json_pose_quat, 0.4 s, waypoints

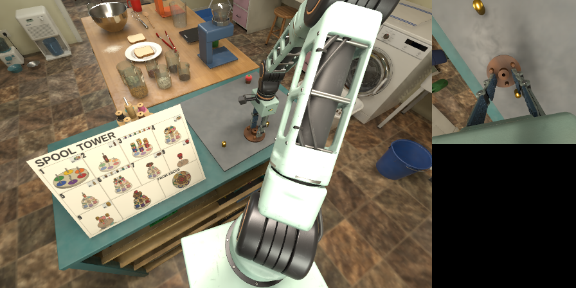R 460 -218 46, 0 1 -100, 100 6 0, 42. Base. Head -18 54. Camera -10 113 696, 56 -18 -81, -30 -95 0
{"arm": {"position": [0.460, -0.218, 0.046], "rotation": [0.002, -0.685, -0.729, -0.002], "gripper": 0.042}, "base": [0.000, 0.000, 0.000], "head": [-0.306, 0.949]}

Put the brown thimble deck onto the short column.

{"arm": {"position": [0.460, -0.218, 0.041], "gripper": 0.021}}
